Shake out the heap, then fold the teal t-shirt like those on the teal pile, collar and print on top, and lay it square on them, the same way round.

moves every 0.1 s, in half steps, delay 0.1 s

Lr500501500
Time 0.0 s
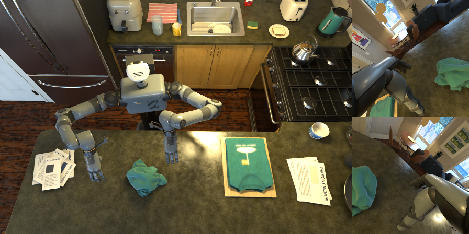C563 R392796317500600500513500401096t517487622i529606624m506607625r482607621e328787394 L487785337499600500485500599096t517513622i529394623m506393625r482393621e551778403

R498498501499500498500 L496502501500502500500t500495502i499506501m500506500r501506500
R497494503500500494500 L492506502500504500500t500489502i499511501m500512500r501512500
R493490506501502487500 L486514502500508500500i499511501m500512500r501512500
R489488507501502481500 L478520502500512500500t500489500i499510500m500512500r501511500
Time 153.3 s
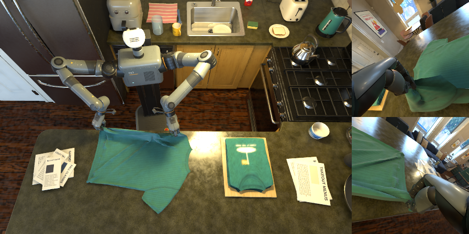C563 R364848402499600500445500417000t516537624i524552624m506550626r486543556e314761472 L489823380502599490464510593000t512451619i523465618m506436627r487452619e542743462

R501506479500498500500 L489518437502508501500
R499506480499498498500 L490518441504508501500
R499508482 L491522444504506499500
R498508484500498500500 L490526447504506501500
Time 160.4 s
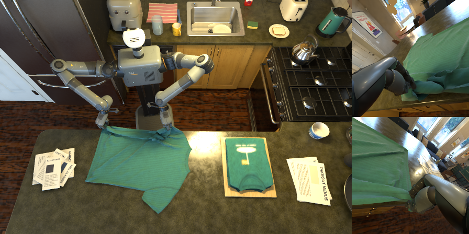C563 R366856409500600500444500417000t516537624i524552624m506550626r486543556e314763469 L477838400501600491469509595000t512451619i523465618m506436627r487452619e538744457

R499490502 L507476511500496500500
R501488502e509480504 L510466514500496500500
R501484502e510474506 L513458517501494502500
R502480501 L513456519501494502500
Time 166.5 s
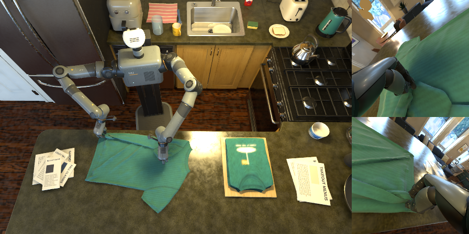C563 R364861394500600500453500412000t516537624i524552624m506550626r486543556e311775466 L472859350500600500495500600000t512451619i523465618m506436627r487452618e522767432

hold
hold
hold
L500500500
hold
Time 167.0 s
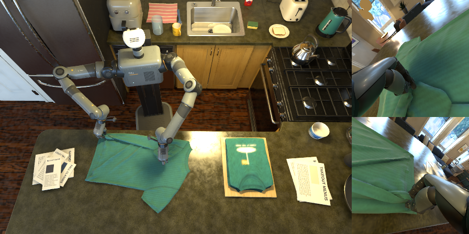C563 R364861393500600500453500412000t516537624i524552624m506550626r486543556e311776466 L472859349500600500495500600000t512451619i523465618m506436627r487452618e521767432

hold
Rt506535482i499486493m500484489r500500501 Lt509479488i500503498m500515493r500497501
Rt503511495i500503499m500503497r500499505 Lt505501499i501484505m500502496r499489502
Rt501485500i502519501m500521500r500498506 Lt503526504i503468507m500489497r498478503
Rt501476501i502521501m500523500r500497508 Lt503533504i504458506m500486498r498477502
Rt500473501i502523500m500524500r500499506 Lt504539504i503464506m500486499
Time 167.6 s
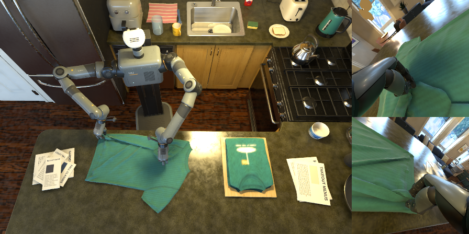C563 R364861393500600500453500412003t517538622i524558624m506557624r487542560e311776466 L472859349500600500495500600000t512453619i523459619m506433625r486440621e521767432

Rt500487500i501512499m500512499 Lt503519501i502483500m500494500r499490499
Ri500505500 Lt502505500
Rt500501500r500500501 Li500498500
Lt500498500
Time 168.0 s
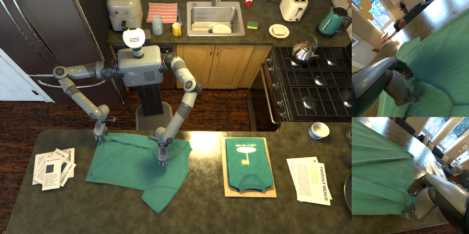C563 R364861393500600500453500412048t517514624i526579624m506579624r487541566e311776466 L472859348500600500495500600049t517487623i526422624m506421624r485423621e521767432

hold
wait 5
R498486499 L500486500
R496470499 L500470500
R496452499 L501450498
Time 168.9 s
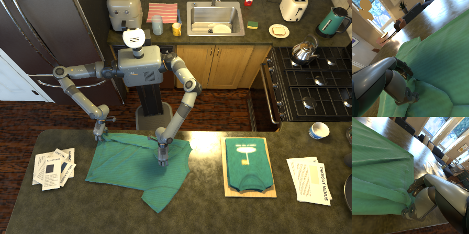C563 R363860393500600500453500412047t517515624i526579625m506579624r487540567e311775466 L472858348500600500495500600048t517485623i526421625m506421624r485422621e522767432

R497438497 L501438496
R500436492500496500500 L501438496
R503440487500492500500 L504442493502498499500
R507446479500486500500 L511448489502494499500
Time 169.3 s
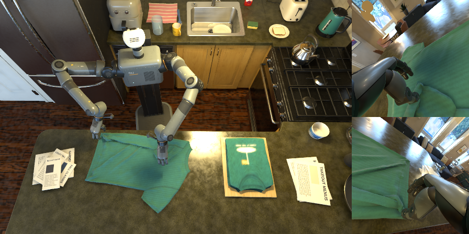C563 R363847391500600499454499411047t517515624i526579625m506579624r487540567e314763469 L472846348500600500495500600048t517485623i526421625m506421624r485422621e523762435

R515448471500480500500 L518452489500492500500
R525452462502478499500 L528456488500492500500
R533454452500478500500 L538458488500492500500
R539460444500478500500 L546462486500492500500e512486513
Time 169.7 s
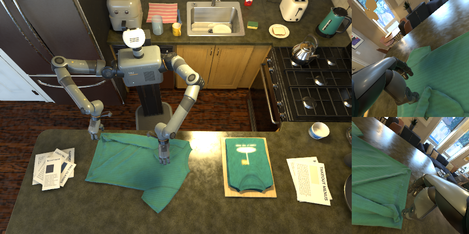C563 R366836385500600500466500406047t517515624i526579625m506579624r487540567e315760470 L476835345500600500489500599048t517485623i526421625m506421624r485422621e525759437

R544464434500478500500 L552466484500492500500
R552470426499480498500 L560472484500492500500
R560474422498480501500 L568478484500492500500
R563482425498480501500 L566486484500494500500
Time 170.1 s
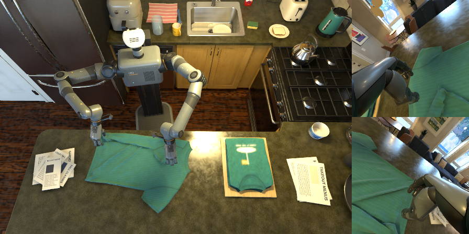C563 R375828371500600500482500402047t517515624i526579625m506579624r487540567e314783456 L487827342500600500483500599048t517485623i526421625m506421624r485422621e528757440

R558488432498482501500 L561490488500494500500
R546494446498488501500 L549494491500494500500
R529496461498492501500 L531496494
R513500480 L516498498
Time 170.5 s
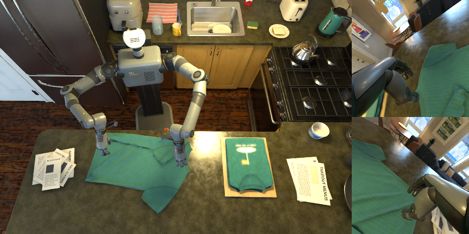C563 R388825356499600500495500400047t517515624i526579625m506579624r487540567e323793439 L501825339500600500478500598048t517485623i526421625m506421624r485422621e532758442

hold
hold
hold
B501500499
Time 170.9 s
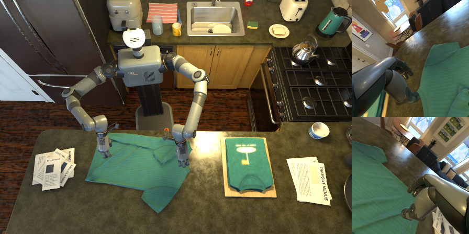C563 R389825353499600500496500400047t517515624i526579625m506579624r487540567e325794437 L503825338500600500478500598048t517485623i526421625m506421624r485422621e533759442

B507500494
B519500484
B532499472
R497506488 L496508486 B543498462
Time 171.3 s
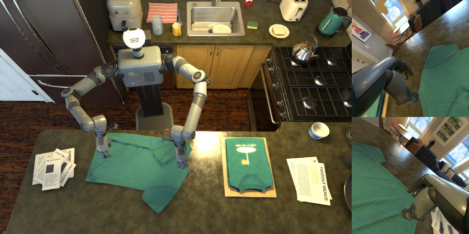C563 R387824352499600499494499400047t517515624i526579625m506579624r487540567e324794435 L500824335500600499480501598048t517485623i526421625m506421624r485422621e532759436

L494508487 B550498456
L494504493 B553498456
R499500502 B553498457
B549498459
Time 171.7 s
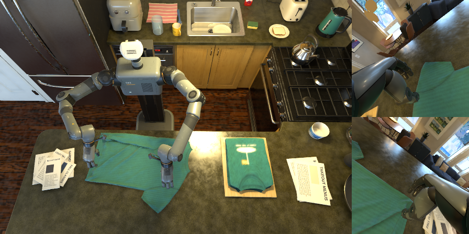C563 R368825336499600500482500402047t517515624i526579625m506579624r487540567e317793429 L478826305500600500493500600048t517485623i526421625m506421624r485422621e523759404

B541499465
B530499476
B517500486
R504494507 L506494509
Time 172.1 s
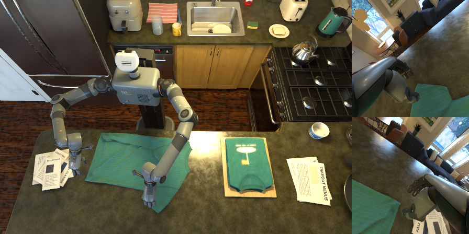C563 R351825326500600500471500404047t517515624i526579625m506579624r487540567e310793424 L456826283500600501504499600048t517485623i526421625m506421624r485422621e512759376

hold
hold
hold
hold
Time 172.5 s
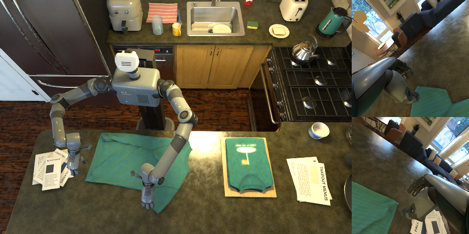C563 R351824327499600500470499404047t517515624i526579625m506579624r487540567e310793423 L456824283500600500504500600048t517485623i526421625m506421624r485422621e512759374

hold
R500500500
hold
hold
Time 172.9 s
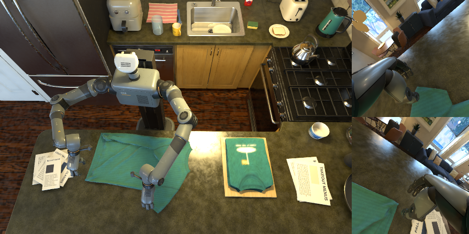C563 R350825326499600500470500404047t517515624i526579625m506579624r487540567e310794423 L455825282500600500504500600048t517485623i526421625m506421624r485422621e512759374

hold
R498510494500498500500t500497500i500502500m500502501 L506508492t500502500i500498500m500498500r500497500
R500518492500496500500 L515518486500502500500
R501528489500494500500m500502500 L525528479
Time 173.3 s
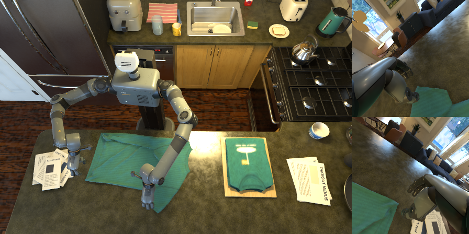C563 R350825326499600500471500404048t517515624i526579625m506579624r487540567e310794423 L456826282500600500504500600048t517486623i526421625m506421624r485421621e512759374

R502536485500492500500 L532536473500504500500
R502548483500490500500 L533546468
R501556481499488498500 L529556469500504500500
R498560486499488498500 L523560477501506502500
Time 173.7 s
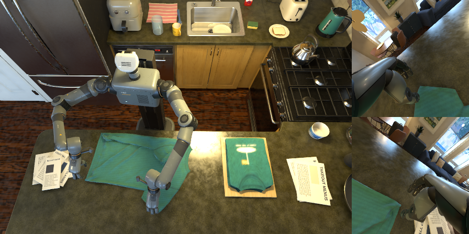C563 R350833323499600500477500403052t517513624i527581625m506581625r487540567e311797423 L462833276500600500507500600051t517487623i527420625m506419624r484419621e512765372

R499562490500490500500 L516560483
R500564494500494500500 L508562492498502501500
R499564498 L503564495
R499562498 L499562498
